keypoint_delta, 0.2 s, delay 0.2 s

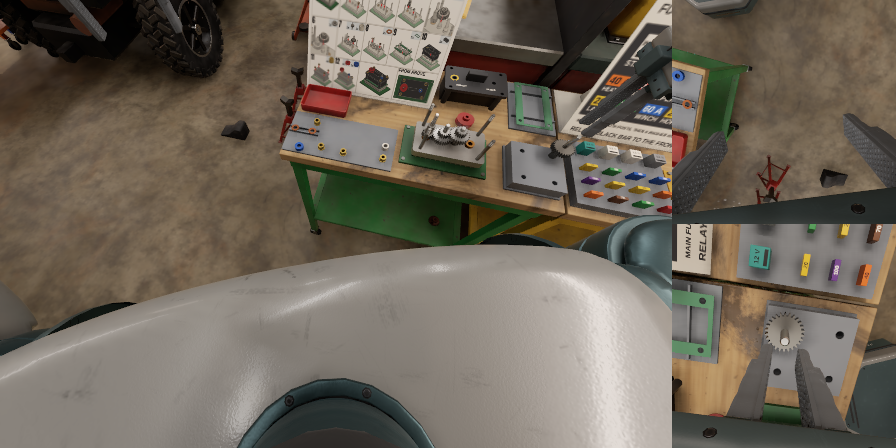R 601 412 408, -1 100 0, -23 0 -97, 26. L -370 256 491, 0 100 0, -98 0 -18, 128. Head -10 69. Camera 550, 0 93 36, 100 0 0

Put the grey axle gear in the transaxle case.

R509512499502499500502500500 L500500500499501500499500500
